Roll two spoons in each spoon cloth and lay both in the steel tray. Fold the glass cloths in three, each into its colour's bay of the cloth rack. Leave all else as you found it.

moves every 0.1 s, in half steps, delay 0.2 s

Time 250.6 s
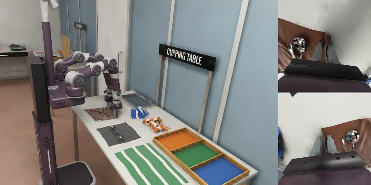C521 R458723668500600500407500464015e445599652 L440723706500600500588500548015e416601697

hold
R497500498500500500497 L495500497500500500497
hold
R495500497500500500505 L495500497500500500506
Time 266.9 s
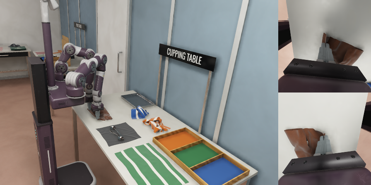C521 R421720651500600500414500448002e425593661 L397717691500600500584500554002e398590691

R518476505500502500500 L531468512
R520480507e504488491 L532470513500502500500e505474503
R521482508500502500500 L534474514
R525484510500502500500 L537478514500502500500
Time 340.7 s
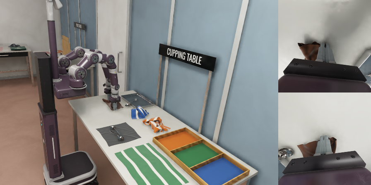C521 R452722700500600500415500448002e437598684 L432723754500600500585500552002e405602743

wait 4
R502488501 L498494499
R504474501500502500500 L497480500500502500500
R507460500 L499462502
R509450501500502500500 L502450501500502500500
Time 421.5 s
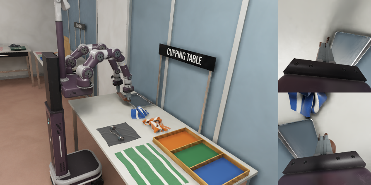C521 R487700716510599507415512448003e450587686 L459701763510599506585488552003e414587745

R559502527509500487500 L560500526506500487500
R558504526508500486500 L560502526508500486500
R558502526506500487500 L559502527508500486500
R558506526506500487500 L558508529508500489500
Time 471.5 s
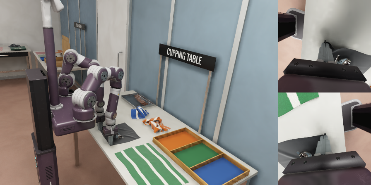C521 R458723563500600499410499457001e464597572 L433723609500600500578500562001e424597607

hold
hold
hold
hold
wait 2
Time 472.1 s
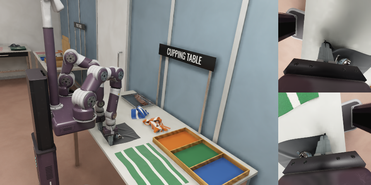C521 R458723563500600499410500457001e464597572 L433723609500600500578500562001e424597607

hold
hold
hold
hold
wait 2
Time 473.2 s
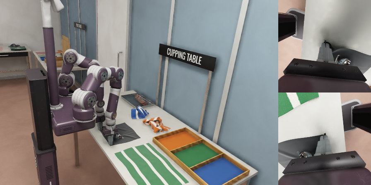C521 R458723563500600500410500457001e464597572 L433723609500600500578500562001e424597607

hold
hold
hold
hold
hold
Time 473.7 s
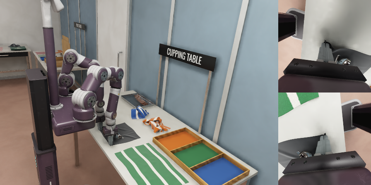C521 R458723563500600499410500457001e464597572 L433723609500600500578500562001e424597607

hold
hold
hold
hold
hold
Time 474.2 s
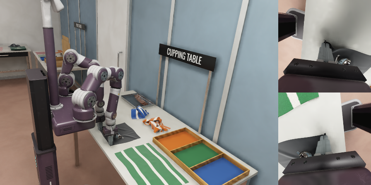C521 R458723563500600499410500457001e464597572 L433723609500600500578500562001e424597607

hold
hold
hold
hold
hold
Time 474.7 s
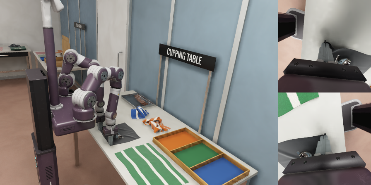C521 R458723563500600500410500457001e464597572 L433723609500600500578500562001e424596607

hold
hold
hold
hold
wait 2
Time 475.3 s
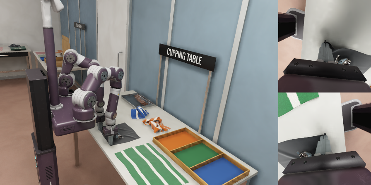C521 R458723563500600499410500457001e464597572 L433723609500600500578500562001e424597607

hold
hold
R503498502 L502498501500502500500
R505490503 L505490503
R508480506500498500500 L508480506500502500500
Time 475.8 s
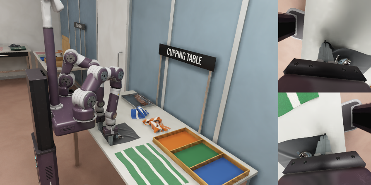C521 R458723563500600499410499457001e464596572 L433723609500600500578500562001e424596607

R511470505 L510472507
R513468506501498498500 L513470506500502500500
R513470509500496500500 L514472507500504500500
R517474511 L515476510
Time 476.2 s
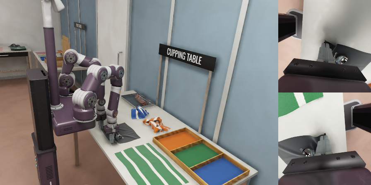C521 R461718565500600500410500456001e464590570 L435718611500600500579500561001e425591608

R521478512500498500500 L518478512502502501500e534478514
R524480514 L523480513
R526484515500498500500 L525486512500502500500
R524488514 L525490512500504500500
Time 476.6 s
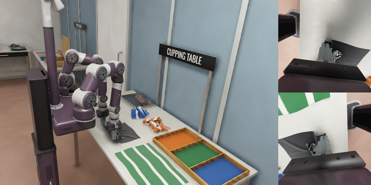C521 R465712568500600500411500455001e466585568 L439712613500600500581500559001e432586611

R526490515501498498500 L526490515
R529498515501496498500 L525494517500502500500
R530502516 L526498515501504498500
R530504516500498500500 L529504515
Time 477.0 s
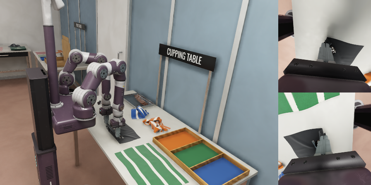C521 R471710571500600500412500453001e468584567 L445711617500600499582500558001e434585614

R527508514 L526508515500502500500
R526510515500498500500 L524512514500502500500
R524514514500496500500 L520514514500504500500
R523516513 L521516512
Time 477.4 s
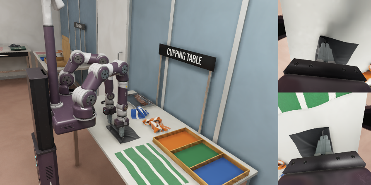C521 R478712575500600500413500451001e471586567 L451712621500600499583500556001e437587616

R521518512501498498500 L522518510503504499500
R515520510501496498500 L518516510
R512516508 L512512508500502500500
R508510506500498500500 L508510506
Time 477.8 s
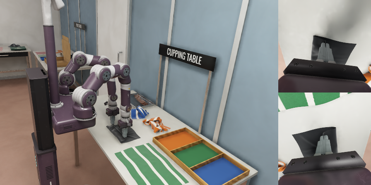C521 R483717578500600500414500449001e474591568 L457717624500600500585500553001e439592617

R505508503 L505508503501502498500
L502504501501502498500
hold
hold
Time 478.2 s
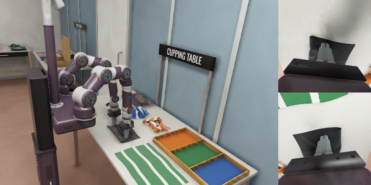C521 R485719580499600500414499448001e475593568 L458719625500600500585500552001e440594618

hold
L500498500
hold
L498498499
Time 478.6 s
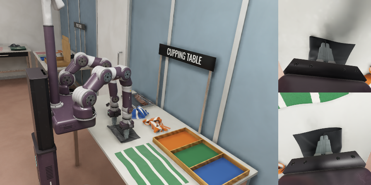C521 R485719580500600500414500448001e475593568 L458719625500600500585500552001e440594618

hold
R500500500
R503502499 L500502500
R504506501500500500514 L503506502500500500514
R506506502500500500510 L505506503500500500509
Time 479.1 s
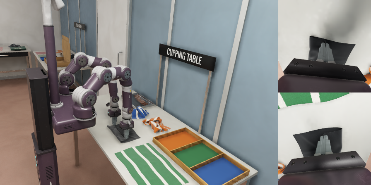C521 R485719580500600500414500448001e475594568 L459719625500600500585500552001e440594618

R507502505501500498504 L503504502
R505498503 L505500503500500500507
R503494502 L505494503
R503486502 L502484501
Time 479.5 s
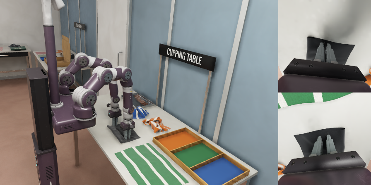C521 R487720581500600500414500448017e476595568 L460720626500600500585500552016e441596619

R504478501500500500503 L502476501
R509470504 L509468504
R518466510 L519466508
R531476519500498500500 L530478516
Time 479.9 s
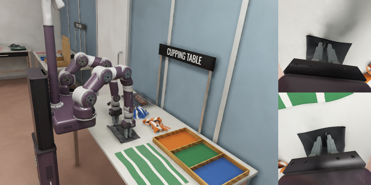C521 R488716581500600500414500448020e476591567 L461715627500600500585500552017e440592619

R540494523 L541492521500500500506
R545500523 L546498522
R543500522500498500500 L546500522501500498497
R540504523 L541504521
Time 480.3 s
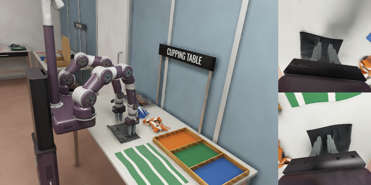C521 R497713586500600500415500448020e478591567 L470713631499600500585501552023e441592620

R539510521 L537508520
R530518516 L530514516
R521520512 L523520513
R513516506 L514518507
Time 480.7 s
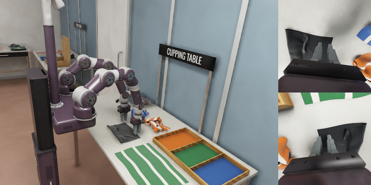C521 R505716591499600500415499447020e481597567 L478715635500600500585500552020e444598622

R507512505 L507514505
R502506501
L500500500
R498498499 L498498499500500500500
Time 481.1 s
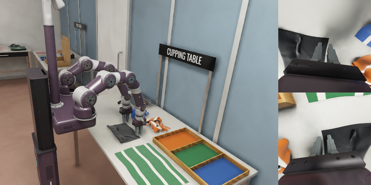C521 R508719592500600500415500447020e482601568 L481718637500600500585500552020e445602623

hold
hold
R497502498 L499504497
R493508495 L498510496
R493510495 L495512497
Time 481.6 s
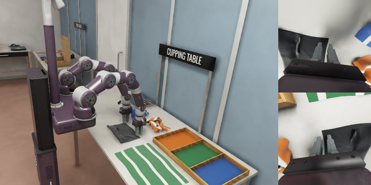C521 R508719592500600500415500447020e482601568 L481719637500600500585500552020e446603623

R493510495 L495512497
R495510497 L497510498
R497510498 L498510499
R497508498 L498508499
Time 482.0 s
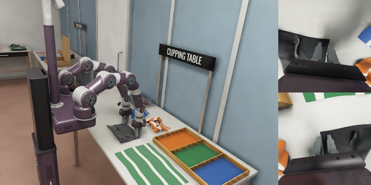C521 R506722591500600500415500447020e482603568 L480722636500600500585500552020e446605623

R498506499 L499506497
hold
R498504499500500500494 L498502499500500500494
R497504498 L497504498
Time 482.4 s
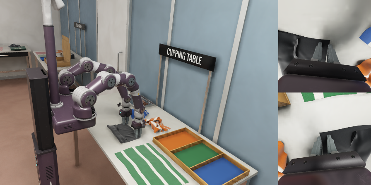C521 R506723591500600500415500447020e482604568 L480723636500600500585500552020e446606623

R495504497500500500497 L495504497500500500496
R493504495 L492504497
R493504495499500502497 L491504496499500502497
R492504494 L491504496
